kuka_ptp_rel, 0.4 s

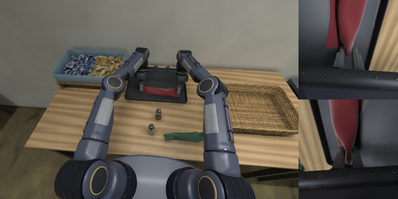R joints 0 83 21 25 -36 101 -76, 603 -135 26, -41 1 -91, 91 0 -41, 15. L joints -1 89 45 19 -59 107 -72, 605 105 27, -41 0 -91, -91 -1 41, 15. Torso joints 567. Base. Head 5 55. Camera 47 6 710, 57 5 -82, 9 -100 0

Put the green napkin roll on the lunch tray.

R: PTP_REL {A1 -0.13, A2 -3.29, A3 -0.06, A4 3.45, A5 -0.27, A6 -2.94, A7 1.07}
R: GRIP(29.6)
L: PTP_REL {A1 0.81, A2 -3.11, A3 0.00, A4 4.25, A5 -0.01, A6 -2.68, A7 1.70}
L: GRIP(30.0)
